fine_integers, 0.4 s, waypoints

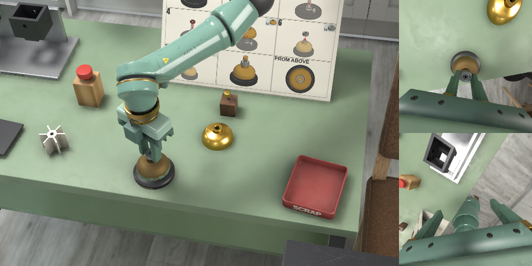R 468 -105 255, 0 0 -100, 0 -100 0, 110. L 546 438 74, 0 0 -100, -34 94 0, 26. Base. Camera 853 1260 1114, -30 -58 -75, -85 52 -6
46847,-10520,25459,31415,0,-12,11000,54563,43821,7396,5363,-30929,17,2599,0,0,0

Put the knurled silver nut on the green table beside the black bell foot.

46892,-10492,25425,31412,0,-15,11000,54523,43872,7146,18337,-25466,45,2105,4,6,2
